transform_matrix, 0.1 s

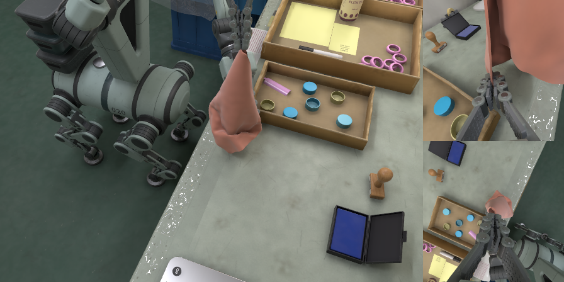R 577 -314 1052, 18 -18 -97, -97 -19 -15, 0. L 614 -288 803, 53 -68 -51, -79 -62 0, 2. Camera 724 -878 1500, -21 56 -80, 94 35 0
right matrix: 0.153 -0.971 0.181 0.577 -0.966 -0.186 -0.180 -0.314 0.209 -0.147 -0.967 1.052; gripper: 0.000
left matrix: 0.313 -0.788 0.530 0.614 -0.396 -0.616 -0.681 -0.288 0.863 0.003 -0.505 0.803; gripper: 0.002

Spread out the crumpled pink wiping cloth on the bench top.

right matrix: 0.153 -0.972 0.181 0.577 -0.966 -0.185 -0.180 -0.313 0.209 -0.147 -0.967 1.052
left matrix: 0.312 -0.787 0.532 0.614 -0.394 -0.617 -0.681 -0.288 0.864 0.003 -0.503 0.803; gripper: 0.000
